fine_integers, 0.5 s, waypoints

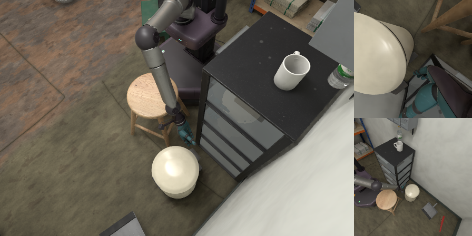R 458 465 382, 6 94 -34, -3 -34 -94, 96, tips 15 -12 123, 21 106 124, 4 106 125, -13 107 122, -28 104 102. Camera 736 711 1565, -25 -32 -91, -72 70 -4
45778,46458,38204,-19159,677,-429,9600,1496,-1204,12306,2111,10566,12424,395,10634,12532,-1255,10670,12162,-2816,10437,10222

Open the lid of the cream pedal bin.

46257,48208,38240,-19170,688,-426,9600,1492,-1200,12307,2112,10562,12425,393,10631,12533,-1256,10666,12164,-2816,10434,10224
